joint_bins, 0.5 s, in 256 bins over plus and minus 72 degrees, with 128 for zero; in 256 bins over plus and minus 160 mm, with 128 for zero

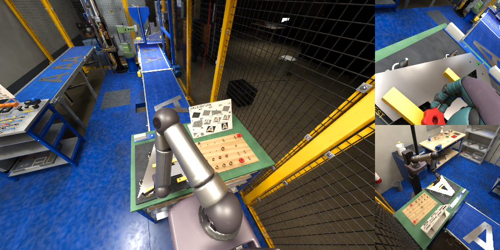R joints -19 66 25 128 36 -57 -20, 343 228 95, 0 1 -100, 98 19 0, 33, tips 15 21 124, 23 69 125, 7 70 125, -10 43 56, -22 42 51. Torso joints 909. Base. Camera 18 132 945, 66 -20 -72, -29 -96 0

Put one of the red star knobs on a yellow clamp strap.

128 138 148 96 209 104 154 49 128 129 128 128 128 128 128 129 128 128 128 128 128 128 128 128 128 128 128
